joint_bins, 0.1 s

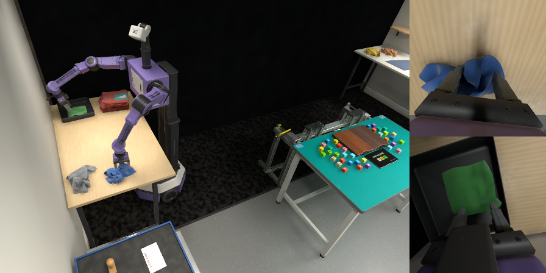R joints 90 35 55 45 -28 -101 -138, 565 -388 886, -32 6 -95, 15 99 1, 56. L joints 122 39 5 106 105 30 -82, 426 367 819, 0 0 -100, -96 29 0, 70. Torso joints 810. Base. Camera 761 1651 2219, -47 -60 -65, -83 56 8

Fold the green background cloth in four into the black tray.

136 143 126 157 112 150 129 86 128 128 128 128 128 128 128 190 128 128 128 128
